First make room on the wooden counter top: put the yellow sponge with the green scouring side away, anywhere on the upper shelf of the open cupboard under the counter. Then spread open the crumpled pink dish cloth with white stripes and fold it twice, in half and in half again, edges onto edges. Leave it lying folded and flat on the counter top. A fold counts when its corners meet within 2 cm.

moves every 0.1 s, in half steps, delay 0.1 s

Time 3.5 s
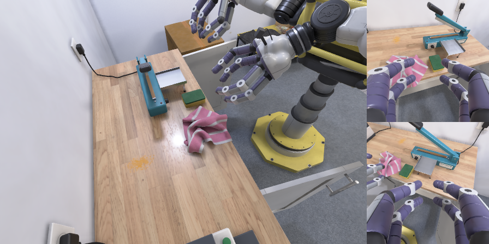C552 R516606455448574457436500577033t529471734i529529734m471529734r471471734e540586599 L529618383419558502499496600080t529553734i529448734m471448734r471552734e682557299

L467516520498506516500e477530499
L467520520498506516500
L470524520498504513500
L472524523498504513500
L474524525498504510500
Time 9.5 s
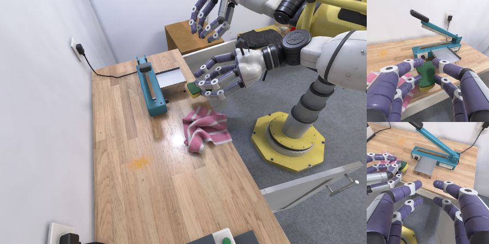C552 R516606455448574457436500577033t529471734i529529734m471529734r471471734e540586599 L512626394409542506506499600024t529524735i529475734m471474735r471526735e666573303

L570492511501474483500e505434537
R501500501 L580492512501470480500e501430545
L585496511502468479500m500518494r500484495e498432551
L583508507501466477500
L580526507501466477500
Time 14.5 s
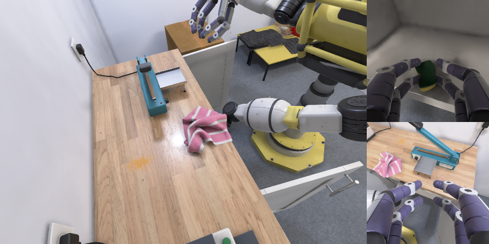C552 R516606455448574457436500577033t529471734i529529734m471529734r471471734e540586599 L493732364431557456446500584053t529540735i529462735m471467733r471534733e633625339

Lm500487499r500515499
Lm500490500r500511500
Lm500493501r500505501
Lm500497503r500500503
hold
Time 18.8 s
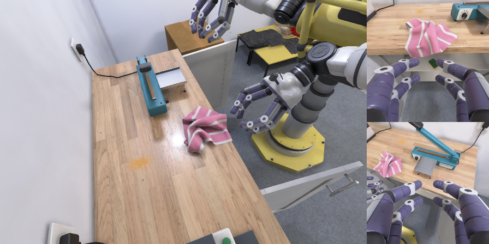C552 R516606455448574457436500577033t529471734i529529734m471529734r471471734e540586599 L551652366425562477473503596050t529538735i529462734m471463734r471538735e679563297

L491390464500522494500e587462467
L477398458500528494500e579478467
L460418455502532493500e562484475
L449436455502534493500e540494481
L439452456502534496500e516520479
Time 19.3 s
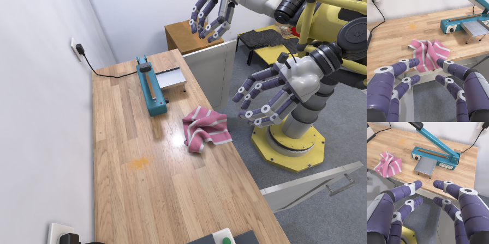C552 R516606455448574457436500577033t529471734i529529734m471529734r471471734e540586599 L546627357426567495497505600050t529537735i529462734m471463734r471538735e699553290

L432466454502536496500
L425480452502536496500
L422486455502534496500
L419492455499532496500
L418496456500532497500
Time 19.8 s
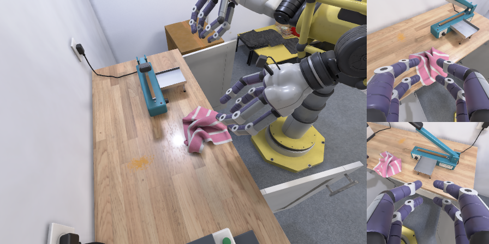C552 R516606455448574458436500577033t529471734i529529734m471529734r471471734e540585599 L528619347433572519531503595050t529537735i529462734m471463734r471538735e695565286

L421504459500532497500
L423510459500530497500
L428524464499526499500
L430542464497522497500
L436552467496518498500
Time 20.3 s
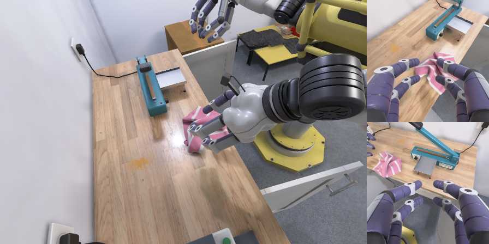C552 R516606455448574458437500577033t529471734i529529734m471529734r471471734e540585599 L510622338447575539559500581050t529537735i529462734m471463734r471538735e671584294

L448548474496514498500
L464536485496508498500
L482520492494502500500
hold
L499500499
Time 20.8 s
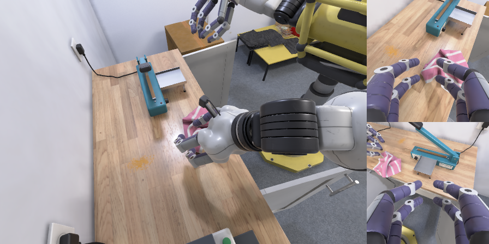C552 R516606455448574458436500577033t529471734i529529734m471529734r471471734e540585599 L501631333454576545569498572050t529537735i529462734m471463734r471538735e654593309

hold
L499506501
L500518500
L500530500
L499538499e507516487
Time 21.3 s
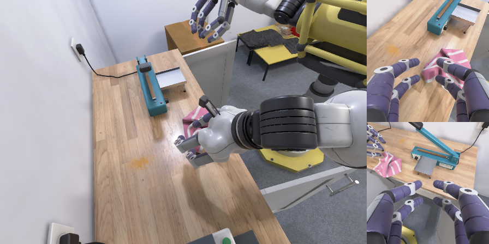C552 R516606455448574457436500577033t529471734i529529734m471529734r471471734e540586599 L500633333453577543568500574050t529537735i529462734m471463734r471538735e654593308

L499538499e510516488
L501534499e506514489
L501530501
L500516500
hold
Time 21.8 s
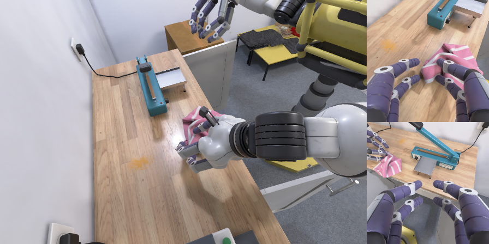C552 R516606455448574457436500577033t529471734i529529734m471529734r471471734e540586599 L500642333453577543568500574050t529537735i529462734m471463734r471538734e656597305

hold
hold
Lt500494500i500505500m500505500r500495500
hold
Lt500494500i500505500m500505500r500495500
Lt500495500i500505500m500505500r500495500
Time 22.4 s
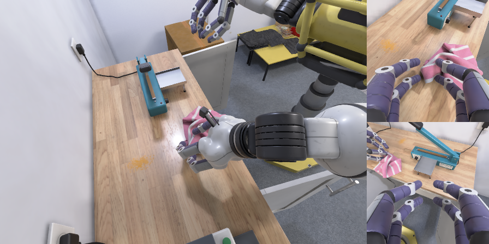C552 R516606455448574457436500577033t529471734i529529734m471529734r471471734e540586599 L500642333453577543568500574042t529533735i529465734m471466734r471535735e656597305

Lt500495500i500505500m500505500r500495500
Lt500495500i500505500m500505500r500495500
Lt500495500i500505500m500505500r500495500
Lt500495500i500505500m500505500r500495500
Lt500495500i500505500m500505500r500495500
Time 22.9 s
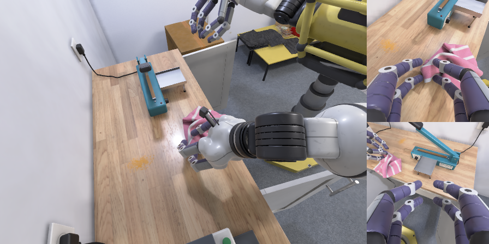C552 R516606455448574457436500577033t529471734i529529734m471529734r471471734e540586599 L500642333453577543568500574027t529525735i529473734m471473734r471528735e656597305

Lt500495500i500505500m500505500r500495500
Lt500495500i500505500m500505500r500495500
Lt500495500i500505500m500505500r500495500
Lt500495500i500505500m500505500r500495500
Lt500495500i500505500m500505500r500495500
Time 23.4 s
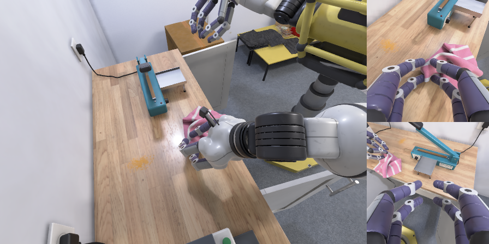C552 R516606455448574457436500577033t529471734i529529734m471529734r471471734e540586599 L500642333453577543568500574011t529516735i529480734m471481734r471521735e656597305

Lt500495500i500505500m500505500r500495500
Lt500495500i500505500m500505500r500494500
Lt500495500i500505500m500505500r500494500
Lt500495500i500505500m500505500r500494500
Li500506500m500505500r500494500
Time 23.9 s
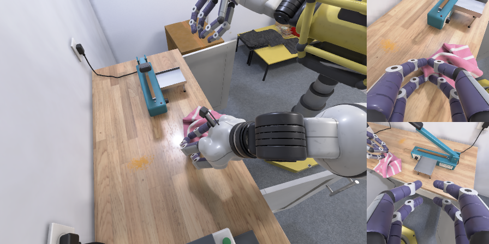C552 R516606455448574457436500577033t529471734i529529734m471529734r471471734e540586599 L500642333453577543568500574000t529509735i529486735m471488735r471514735e656597305

Li500507499m500506499r500493499
Li500505498m500503498r500496498
Lt500486493i500519491m500518491r500481491
Lt500476488i500533483m500533483r500467483
Lt500468482i500544474m500544475r500456475
Lt500469483i500543475
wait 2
R502502479497500503500 L496480496503496503500
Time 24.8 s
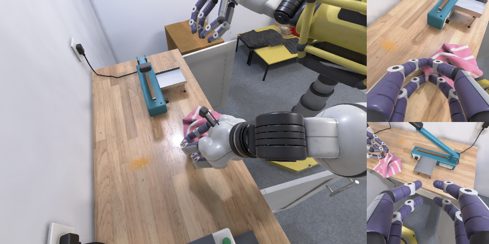C552 R516606455448574457436500577033t529471734i529529734m471529734r471471734e540586599 L500642333453577543568500574000t529507735i529488735m471489735r471513735e656597305

R504506458496500507500 L493458493503494506500
R507506444494500508500 L489440488504492507500
R509506439493500510500e487468466 L486436485504488507500
R508508435491500511500 L478436480507482510500
R508506435491498511500 L471444472508478514500
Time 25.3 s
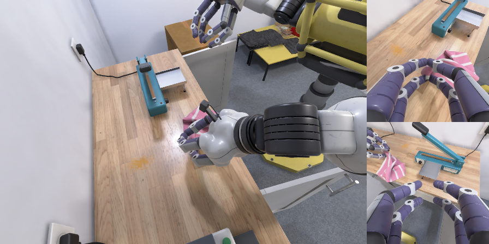C552 R517607444444570455437500578033t529471734i529529734m471529734r471471734e537580592 L498631331447574542563500578000t529507735i529488735m471489735r471513735e657593304

R508508435490498510500 L461450465509474519500
R506508437491498508500 L456458465511474520500
R508508435490498510500e484476454 L450470462512472522500
R508506435490498510500 L447488459511472520500
R509506437491498511500 L452514466508478517500
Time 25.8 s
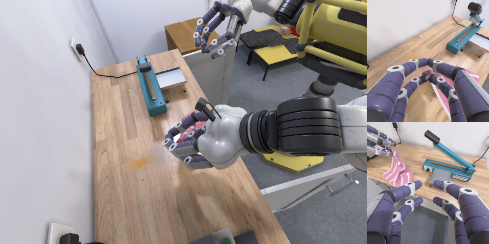C552 R519609427438561451437500578033t529471734i529529734m471529734r471471734e532572579 L487618321430562534544500590000t529507735i529488735m471489735r471513735e661591301

R508508438491498511500 L460536475504486513500
R508508435490498510500 L468550481503492509500
R508508435490498510500e486482442 L474552484
R508506435491498511500e488482440 L478554488
R508508438493498510500e486488439 L479556489
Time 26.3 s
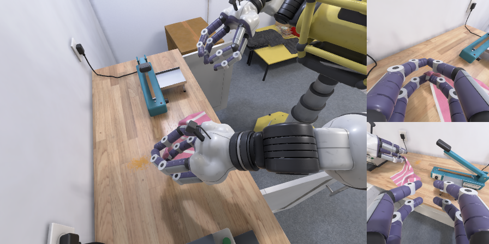C552 R520610409433552446437500578033t529471734i529529734m471529734r471471734e528566562 L476626314422555529534499594000t529507735i529488735m471489735r471513735e658599302

R506508445493498507500e487492446 L480552491
R504504455493498507500e491494459 L483542491
R504502475 L492522497
L496512498
hold
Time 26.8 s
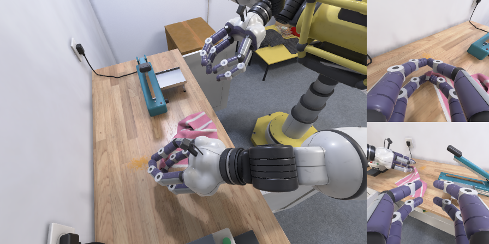C552 R522611396430545444437499578033t529471734i529529734m471529734r471471734e526563548 L472638312421554529534499594000t529507735i529488735m471489735r471513735e654607305

hold
hold
hold
hold
hold
hold
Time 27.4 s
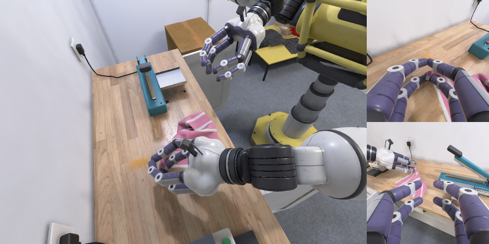C552 R522611396431544443437500577033t529471734i529529734m471529734r471471734e526564548 L472638312421554528534500594000t529507735i529488735m471489735r471513735e654607305

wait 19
R499504479499500501500 L499486499497496494500
R497510456497500503500 L497472497496492490500
R495516433497502506500 L497464497495490486500
R495522419496502507500e489496409 L497466494495488486500
R494522412494500508500e494496406 L496470496495490486500
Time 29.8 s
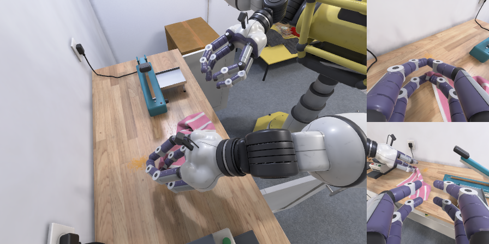C552 R521613386429542443437500578033t529471734i529529734m471529734r471471734e524563539 L472633311424561523529499596000t529507735i529488735m471489735r471513735e651601309

R494522412494500508500 L496470498495490486500
R494522412494500505500 L497482500
R494522412494500505500
R496522411493498507500e503514415 L500502497
R496522411494498508500
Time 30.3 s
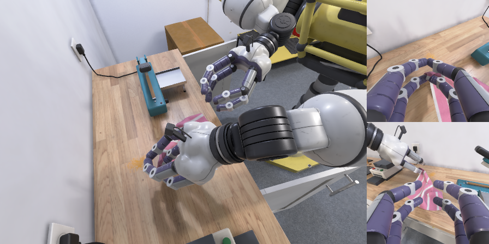C552 R519619362426535443439500579033t529471734i529529734m471529734r471471734e524564513 L471628310428567518524499597000t529507735i529488735m471489735r471513735e645593320

R494522412494498508500
R494524409493498507500
R490528411493498507500
R490530413493498507500e512528423
R487538419496498507500
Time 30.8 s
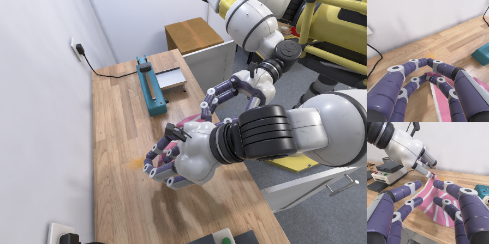C552 R516625339424528442440500580033t529471734i529529734m471529734r471471734e526569490 L471628310428567518524500597000t529507735i529488735m471489735r471513735e646593320

R487542430496498504500
R486538447497498503500
R488530461497498503500 L499500501
R495512480
hold
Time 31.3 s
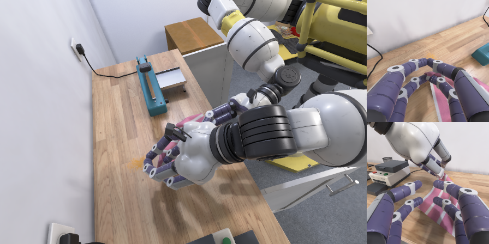C552 R513634323422525442440500580033t529471734i529529734m471529734r471471734e529577474 L471628310428567518524500597000t529507735i529488735m471489735r471513735e646593320

hold
hold
R499502501
hold
hold
